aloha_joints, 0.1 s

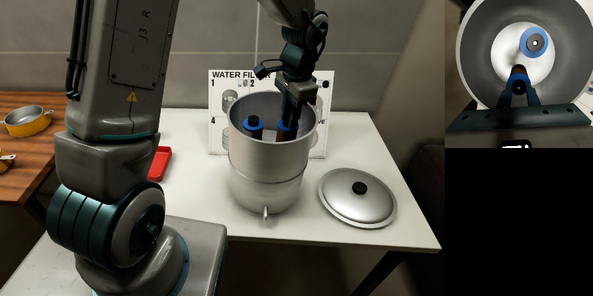R joints 12 26 -23 111 13 46 -162, 463 -232 274, 0 0 -100, 86 50 0, 28. Torso joints 577. Base. Camera -96 -194 679, 71 18 -68, 21 -98 -4
[0.201, 0.448, -0.395, 1.935, 0.233, 0.797, -2.822, 0.25, 0.577, 0.000, 0.000, 0.000]

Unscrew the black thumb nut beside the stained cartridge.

[0.200, 0.448, -0.395, 1.936, 0.233, 0.797, -2.820, 0.36, 0.577, 0.000, 0.000, 0.000]
